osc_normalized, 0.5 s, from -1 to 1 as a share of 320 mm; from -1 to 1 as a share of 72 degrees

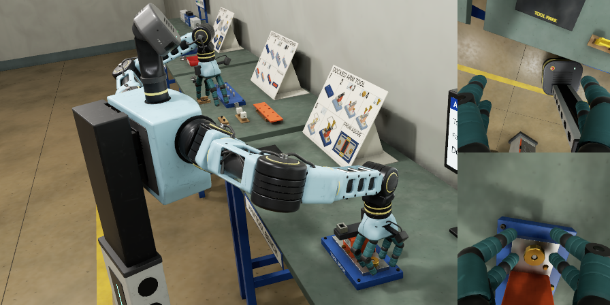R 339 -480 52, -1 0 -100, -99 13 1, 39, tips 19 -28 131, 19 28 131, -19 28 131, -19 -28 131. L 381 327 280, 0 0 -100, 0 -100 0, 112, tips 19 66 131, 19 -66 131, -19 -66 131, -19 66 131. Base. Camera -408 -1186 807, 44 80 -40, 85 -52 -12

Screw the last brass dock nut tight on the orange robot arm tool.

[-0.003, -0.008, -0.008, 0.000, 0.000, 0.000, 0.47, 0.000, 0.013, -0.001, 0.000, -0.016, -0.001, 0.000, -0.016, 0.000, 0.000, 0.015, 0.000, -0.001, 0.000, 0.000, 0.000, 0.000, 0.000, -1.00, 0.000, 0.000, 0.000, 0.000, 0.000, 0.000, 0.000, 0.000, 0.000, 0.000, 0.000, 0.000, 0.000, 0.000, 0.000]
